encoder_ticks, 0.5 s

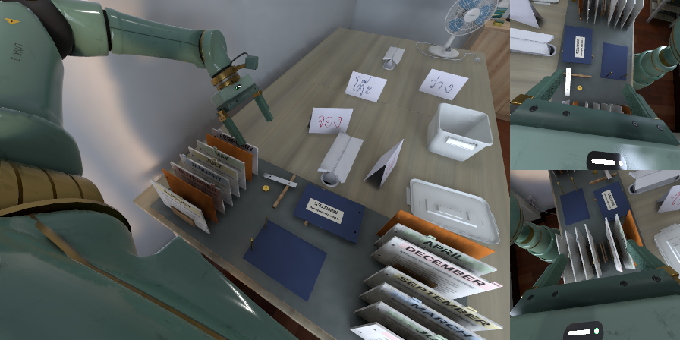R joints 124 64 -135 101 -56 65 82, 450 -264 1072, 0 64 -77, 100 0 1, 110. L joints 125 64 -137 91 -54 73 71, 465 315 1071, 0 -64 -77, -100 0 -1, 110. Torso joints 385. Base. Head 37 49. Camera 113 49 1418, 52 39 -76, 60 -80 0
3459,2772,517,3193,1411,2788,2984,110,3465,2773,487,3084,1431,2880,2854,110,385,0,0,2048,2471,2610

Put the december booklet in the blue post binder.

3461,2776,517,3194,1410,2789,2982,110,3469,2774,486,3090,1429,2877,2859,110,385,30,69,2082,2471,2610
